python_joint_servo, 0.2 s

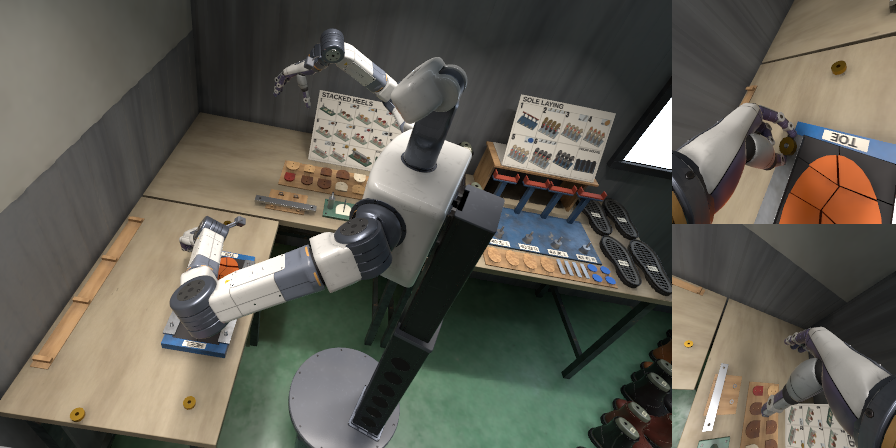R joints 72 62 -43 112 -112 94 -141, 538 -317 432, 0 0 -100, 100 0 0, 96, tips 15 -12 123, 21 106 124, 4 106 125, -13 107 122, -28 104 102. L joints 58 38 -88 92 34 -46 52, 576 113 52, 0 0 -100, -93 37 0, 6, tips -3 -31 124, 32 -61 125, 7 -45 70, -10 -42 63, -22 -41 56. Torso joints 814. Camera -39 786 1066, 22 -70 -68, -89 -43 16
right.servo_j([1.264, 1.087, -0.754, 1.959, -1.959, 1.649, -2.458])
right.gripper.move(0.096)
right.move_thumb(0.015, -0.012, 0.123)
right.move_index(0.021, 0.106, 0.124)
right.move_middle(0.004, 0.106, 0.125)
right.move_ring(-0.013, 0.107, 0.122)
right.move_little(-0.028, 0.104, 0.102)
left.servo_j([1.012, 0.655, -1.541, 1.609, 0.594, -0.805, 0.902])
left.gripper.move(0.006)
left.move_thumb(-0.003, -0.031, 0.124)
left.move_index(0.032, -0.061, 0.125)
left.move_middle(0.007, -0.045, 0.070)
left.move_ring(-0.010, -0.042, 0.063)
left.move_little(-0.022, -0.041, 0.056)
torso.move(0.814)

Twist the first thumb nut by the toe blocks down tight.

left.servo_j([1.011, 0.654, -1.541, 1.607, 0.593, -0.804, 0.902])
left.gripper.move(0.016)
left.move_thumb(0.004, -0.024, 0.124)
left.move_index(0.024, -0.068, 0.125)
left.move_middle(0.007, -0.045, 0.069)
left.move_little(-0.021, -0.041, 0.055)
